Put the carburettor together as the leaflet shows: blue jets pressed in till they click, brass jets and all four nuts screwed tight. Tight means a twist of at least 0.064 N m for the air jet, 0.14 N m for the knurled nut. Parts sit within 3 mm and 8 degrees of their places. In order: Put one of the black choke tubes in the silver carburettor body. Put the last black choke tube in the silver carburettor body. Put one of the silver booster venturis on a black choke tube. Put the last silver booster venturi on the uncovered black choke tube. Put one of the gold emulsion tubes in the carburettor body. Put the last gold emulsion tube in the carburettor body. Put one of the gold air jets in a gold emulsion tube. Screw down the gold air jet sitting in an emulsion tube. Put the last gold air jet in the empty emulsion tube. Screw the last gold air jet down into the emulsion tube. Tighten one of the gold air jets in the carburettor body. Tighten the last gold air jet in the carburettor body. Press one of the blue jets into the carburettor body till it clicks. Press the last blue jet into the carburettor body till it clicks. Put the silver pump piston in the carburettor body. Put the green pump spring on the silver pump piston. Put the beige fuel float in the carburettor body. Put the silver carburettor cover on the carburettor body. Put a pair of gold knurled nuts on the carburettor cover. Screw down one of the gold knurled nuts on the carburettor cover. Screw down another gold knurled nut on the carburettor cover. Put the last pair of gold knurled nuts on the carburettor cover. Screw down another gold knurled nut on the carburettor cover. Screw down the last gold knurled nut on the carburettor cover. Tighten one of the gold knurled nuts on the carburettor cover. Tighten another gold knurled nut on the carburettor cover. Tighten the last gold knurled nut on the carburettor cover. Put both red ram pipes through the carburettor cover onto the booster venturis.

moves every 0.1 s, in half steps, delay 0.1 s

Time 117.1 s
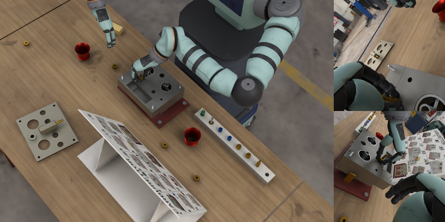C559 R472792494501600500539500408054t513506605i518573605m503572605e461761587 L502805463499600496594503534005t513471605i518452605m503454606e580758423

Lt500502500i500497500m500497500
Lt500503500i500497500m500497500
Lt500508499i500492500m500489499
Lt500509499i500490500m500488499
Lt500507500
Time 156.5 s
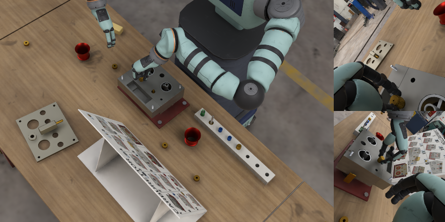C559 R472792494501600500539500408054t513506605i518573605m503572605e461762587 L503804462499600500594501534000t504470604i522452606m506462558e583762422

Lt499504500i501497500
Lt505505500i495495500
Lt510506500i490494500
Lt511504500i489496500
Lt508500499i494501499
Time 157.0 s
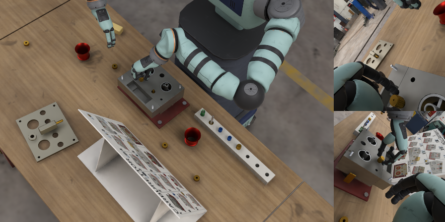C559 R472792494501600500539500408054t513506605i518573605m503572605e461762587 L503804462499600500594501534010t510476605i516446606m506462558e583762422

Lt504493498i498508498
Lt501487497i501513497
Lt498487497i502513497
Li502512497
hold
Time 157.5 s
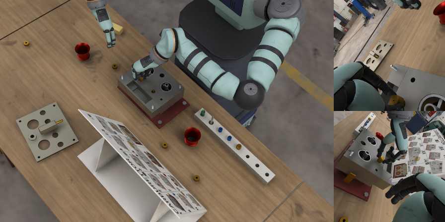C559 R472792494501600500539500408054t513506605i518573605m503572605e461762587 L503804462499600500594501534004t513472604i514450606m506462558e583762422

Lt498489497i502512496
Lt498488497i503513496
Lt498487497
Li503513496
Lt500486497
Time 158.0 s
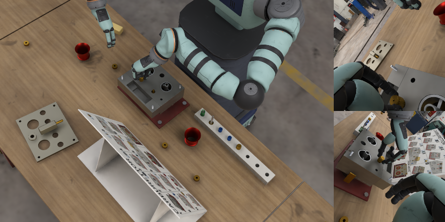C559 R472792494501600500539500408054t513506605i518573605m503572605e461762587 L503804462499600500594501534003t509472604i517450606m506462558e582762422

Li501513496
Lt497497500i503503500
Lt496499499i504501499
Lt494501500i504499499
Lt497503500i502498499
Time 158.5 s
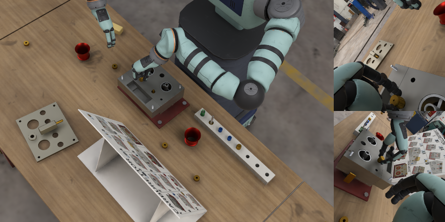C559 R472792494501600500539500408054t513506605i518573605m503572605e461762586 L503804462499600500594501534000t503470604i523452606m506462558e583762422

Lt502505500i497496500
Lt509506500i492495500
Lt512505500i489496500
Lt510502500i492499500
Lt505496499i496505499
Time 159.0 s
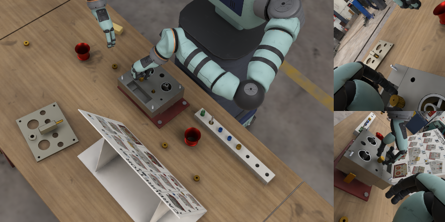C559 R472792494501600500539500408054t513506605i518573605m503572605e461762587 L503804462499600500594501534010t513476605i514446606m506462558e583762422

Lt502489498i500511498
Lt501486497i502514497
Lt498488497
Li502512496
Lt498489497
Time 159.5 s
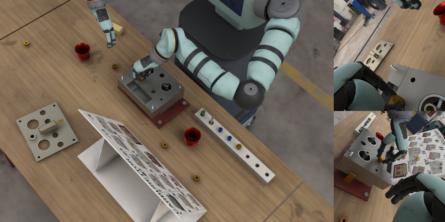C559 R472792494501600500539500408054t513506605i518573605m503572605e461762587 L503804462499600500594501534004t513473604i513450606m506462558e583762422

Lt498488496i503512495
Li504512496
Lt498486497i504513496
hold
Lt500486497i500513496
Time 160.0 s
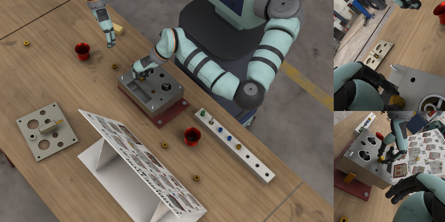C559 R472792494501600500539500408054t513506605i518573605m503572605e461762587 L503804462499600500594501534002t508471604i519451606m506462558e583762422

Li499513495
Lt496499499i502502499
Lt495501500i504499500
Lt496503500i503498500
Lt500505500i499496500
